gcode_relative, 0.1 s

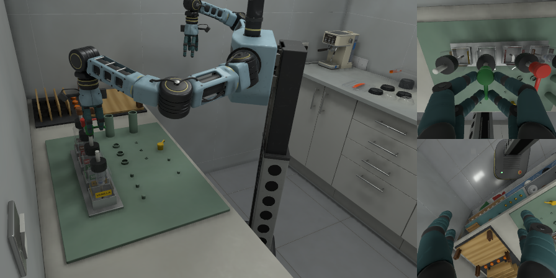R 340 -332 347, 0 0 -100, 0 100 0, 112, tips 19 -66 131, 19 66 131, -19 66 131, -19 -66 131. L 535 368 248, -2 0 -100, 55 -84 -2, 23, tips 19 18 131, 19 -22 131, -19 -10 131, -19 9 131. Base. Camera 78 1253 736, 8 -87 -48, -99 -12 6

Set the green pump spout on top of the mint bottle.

T2 G91 G1 X-0.3 Y0.6 Z-2.2 A0.0 B0.0 C0.0 S8.5
